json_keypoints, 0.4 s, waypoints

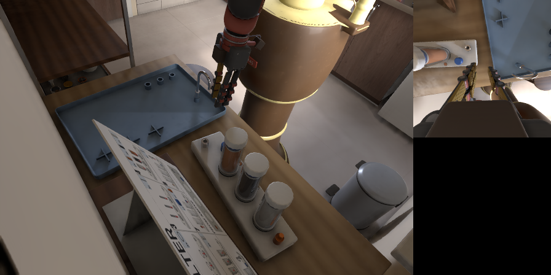R 452 131 177, 12 -1 -99, -13 -99 0, 30. Base. Camera 873 583 720, -42 -48 -77, -81 58 8
{"arm": {"points": [438.4, 132.5, 296.3, 455.5, 156.0, 177.3, 449.2, 106.6, 177.1]}, "base": [0.0, 0.0, 0.000]}

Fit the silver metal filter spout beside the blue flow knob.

{"arm": {"points": [430.8, 75.7, 315.1, 453.4, 86.0, 195.2, 419.4, 52.1, 195.5]}, "base": [0.2, 0.0, 0.000]}
